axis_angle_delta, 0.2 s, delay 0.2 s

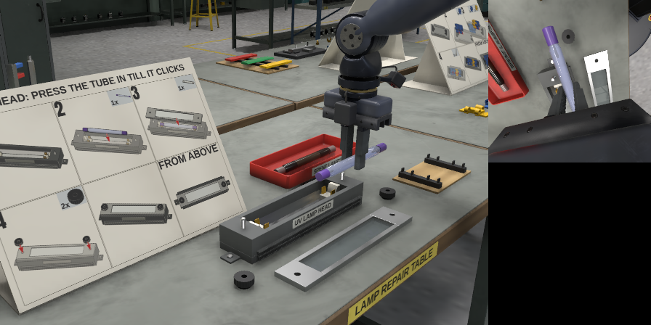R 420 -244 946, 0 0 -100, -76 65 0, 17. Base. Camera 548 700 1316, 7 -93 -37, -100 -7 0

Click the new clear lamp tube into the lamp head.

position: 5.8 3.8 -0.1; rotation: 0.59 -0.78 0.21 0.3; gripper: 1.2
base: 0.0 0.0 0.0
